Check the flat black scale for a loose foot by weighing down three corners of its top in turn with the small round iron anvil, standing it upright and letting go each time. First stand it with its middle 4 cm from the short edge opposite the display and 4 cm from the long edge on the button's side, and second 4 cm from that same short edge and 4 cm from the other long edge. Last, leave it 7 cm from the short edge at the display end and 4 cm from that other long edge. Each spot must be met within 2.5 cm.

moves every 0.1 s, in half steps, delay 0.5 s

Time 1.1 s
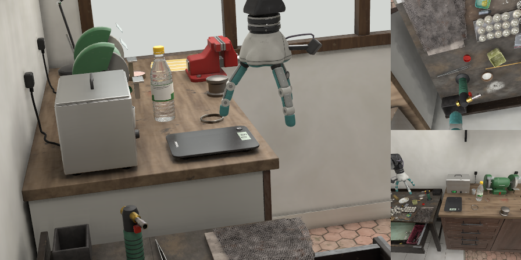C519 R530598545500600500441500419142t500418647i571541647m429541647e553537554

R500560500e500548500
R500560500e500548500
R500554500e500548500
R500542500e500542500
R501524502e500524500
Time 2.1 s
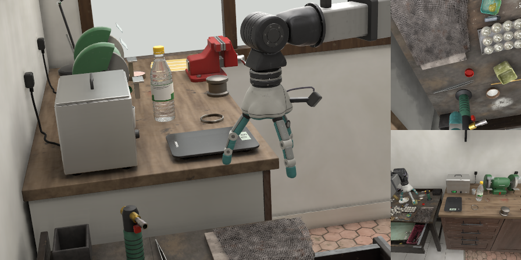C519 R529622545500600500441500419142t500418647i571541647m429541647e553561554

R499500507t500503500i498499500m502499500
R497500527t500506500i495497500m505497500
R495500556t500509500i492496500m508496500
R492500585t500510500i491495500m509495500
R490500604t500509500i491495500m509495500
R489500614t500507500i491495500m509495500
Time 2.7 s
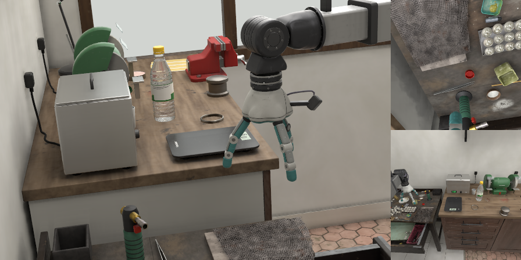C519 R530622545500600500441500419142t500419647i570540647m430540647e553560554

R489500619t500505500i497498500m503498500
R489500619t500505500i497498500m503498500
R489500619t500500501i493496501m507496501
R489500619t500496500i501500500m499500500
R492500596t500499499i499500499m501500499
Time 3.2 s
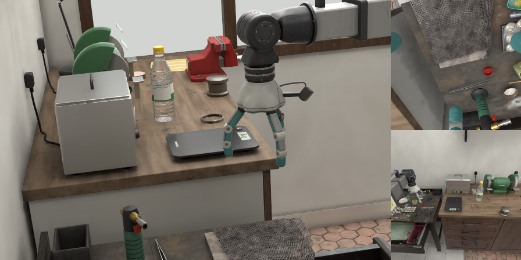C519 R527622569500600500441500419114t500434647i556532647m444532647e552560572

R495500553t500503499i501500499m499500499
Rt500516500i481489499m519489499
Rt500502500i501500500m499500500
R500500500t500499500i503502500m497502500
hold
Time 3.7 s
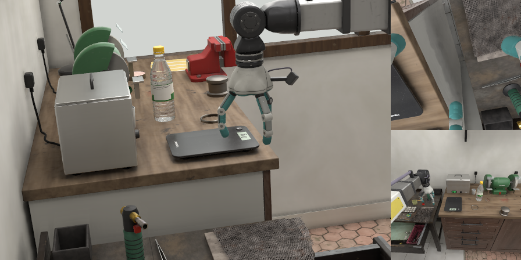C519 R525622595500600499441500419111t500434647i554531647m446531647e550560596

hold
R501500502
R500500509
R500500512
R498500508
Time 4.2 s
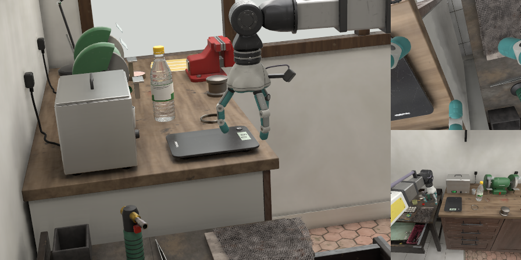C519 R525622597500600500441500419105t500439647i552530647m448530647e550560598

hold
hold
hold
R501500502
R500500509
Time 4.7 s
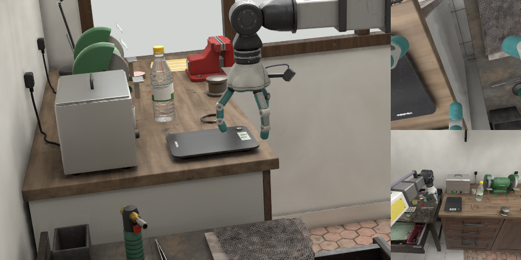C519 R524622599500600500441500419106t500439647i553530647m447530647e549560599

R498500522
R498500529
R498500522
hold
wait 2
R498500505
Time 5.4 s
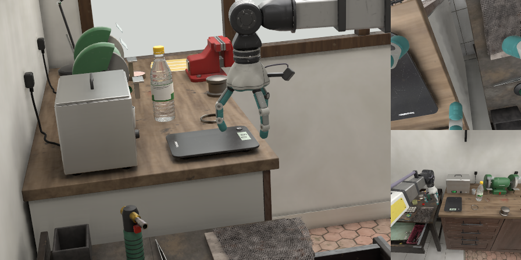C519 R524622601500600500441500419106t500439647i553530647m447530647e549560602

R499500514
R499500514
hold
hold
hold
R498500505
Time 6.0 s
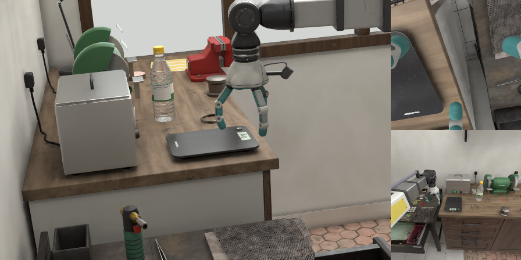C519 R524622604500600500441500419106t500439647i553530647m447530647e549560604

R499500514
R498500529
R497500543
R495500549
R496500534
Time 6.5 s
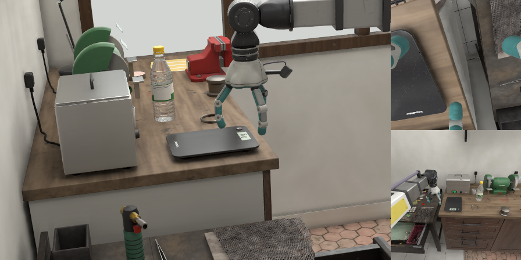C519 R524622605500600500441500419106t500439647i553530647m447530647e549560605

hold
hold
hold
R500500504
R499500510
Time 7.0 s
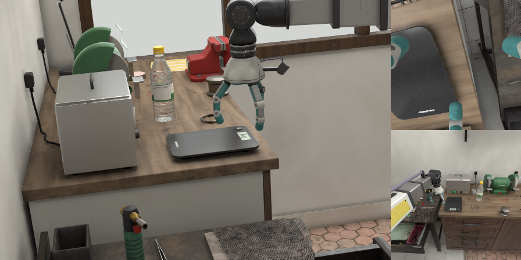C519 R523622615500600500441500419106t500439647i553530647m447530647e548560612

hold
hold
hold
R501500506
R499500526
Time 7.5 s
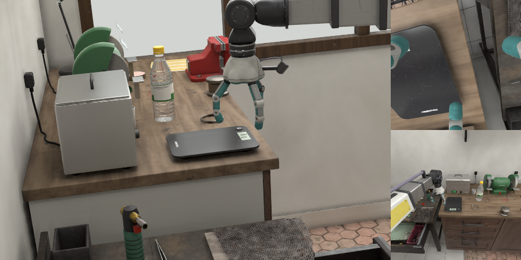C519 R523622615500600500441500419106t500439647i553530647m447530647e548560613

R496500550
R491500578
R490500600
R489500614
R489500619
R489500619
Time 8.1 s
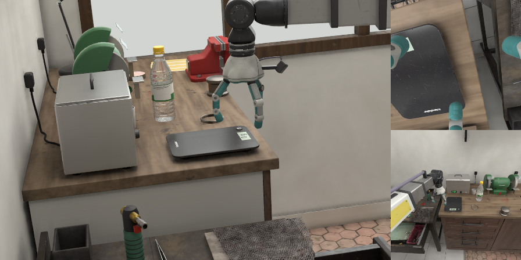C519 R523622621500600500441500419106t500439647i553530647m447530647e547560618

R489500619
R489500619
R489500619
R489500619
R489500619
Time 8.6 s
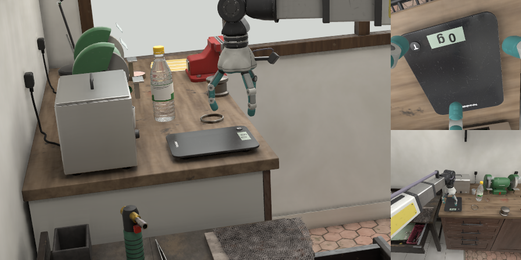C519 R520622645500600500441500419106t500439647i553530647m447530647e544560641

R488500617
R488500617
R489500619
R489500619
R489500619
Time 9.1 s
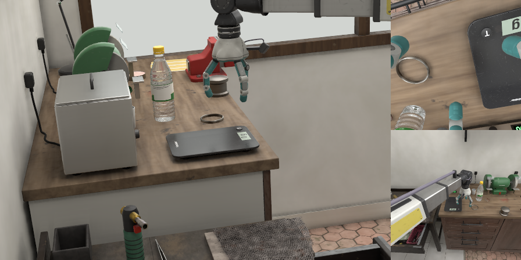C519 R517622675500600500441500419106t500439647i553530647m447530647e539560668

R489500619
R489500619
R489500619
R489500619
R488500617
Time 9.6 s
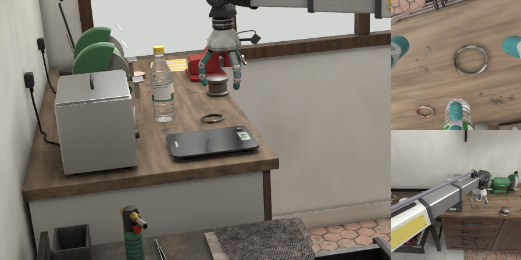C519 R514622708500600500442500419106t500439647i553530647m447530647e535560695

R489500614
R489500607
R492500587
R494500563
R497498531
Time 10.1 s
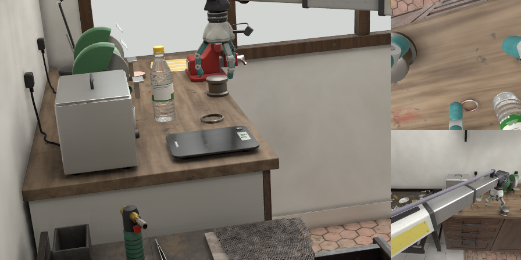C519 R511622738500600500441500419106t500439647i553530647m447530647e530560722

hold
hold
hold
hold
R500506500e500506500
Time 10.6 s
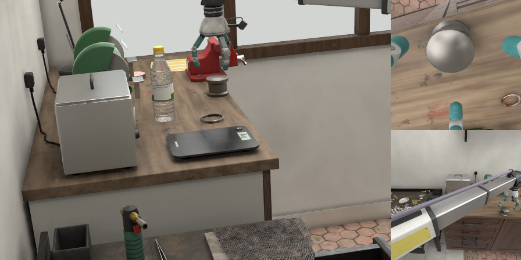C519 R509622758500600500441500419106t500439647i553530647m447530647e527560741

R500518500e500520500
R500536500e500534500
R500552500e500544500
R500560500e500550500
R500562500e500548500
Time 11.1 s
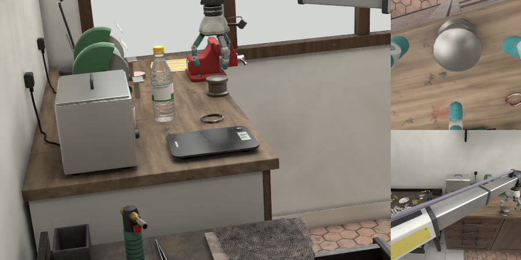C519 R510622758500600500441500419106t500439647i553530647m447530647e527561741

R500560500e500548500
R500554500e500548500
R500540500e500540500
hold
hold
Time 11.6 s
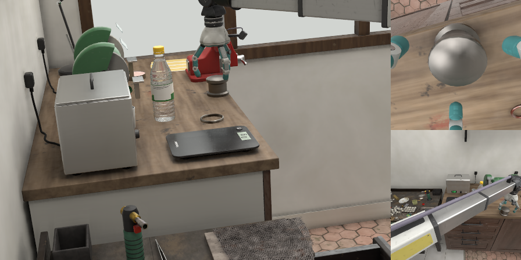C519 R510633758500600500441500419106t500439647i553530647m447530647e527571741

hold
hold
hold
Rt500505500i498499500m502499500
Rt500508500i495497500m505497500
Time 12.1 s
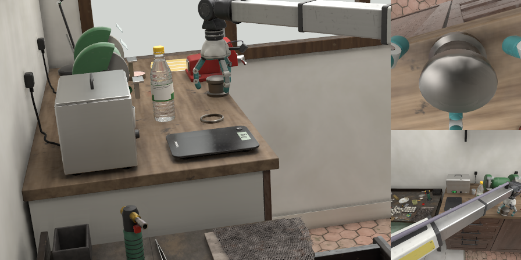C519 R510640758500600500441500419106t500439647i553530647m447530647e527579741

Rt500511500i492496500m508496500
Rt500509500i491495500m509495500
Ri490494500m510494500
Rt500504500i490494500m510494500
Rt500504500i490494500m510494500
Rt500507500i490494500m510494500
Rt500509500i490494500m510494500
Rt500510500i495497500m505497500
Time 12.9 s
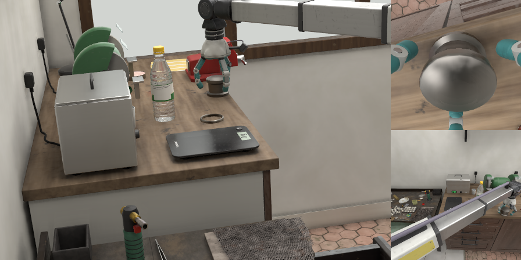C519 R510640758500600500441500419085t500450647i544526647m456526647e527579741

Rt500511500i500500499m501500500
Rt500502499i495498498m504498498
Rt500509497i482490494m517490494
Rt500521491i467481484m532481484
Rt500531486i457476474m541476474
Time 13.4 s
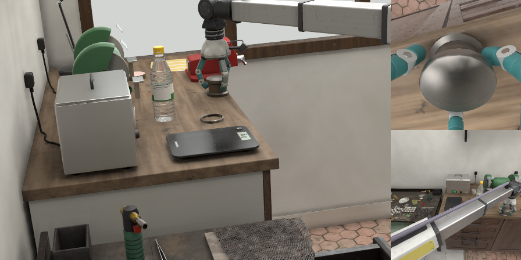C519 R510640758500600500441500419060t500460647i532518647m468518647e527579741

R501500502i458477474
hold
hold
R501496502t500529487
R501484502e499486498
R500468500e499470498
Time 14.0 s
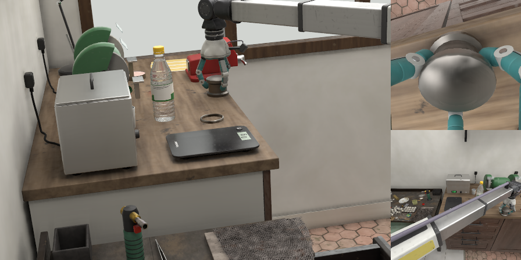C519 R509641758500600500441500419052t500467645i531517646m470517646e527579741

R501456497e499460498
R503450496e498462497
R502464499
Re500494500
Re500508500
Re500512500
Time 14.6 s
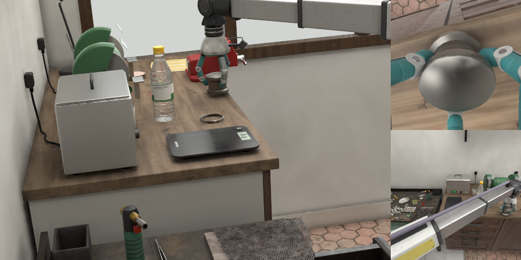C519 R509636758500600500441500419052t500466646i531516646m470517647e527574741

Re500510500
Re500510500
Ri458482475e500510500
Re500510500
R502498492
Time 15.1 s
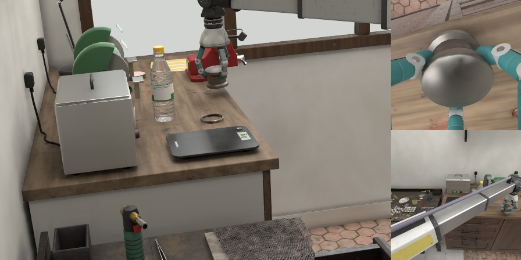C519 R509632758500600500441500419052t500467645i531513646m469518647e527570741

R504498475
R507498450
R508496420
R507496398
R504496385
R501496383
R494498384
R487498383
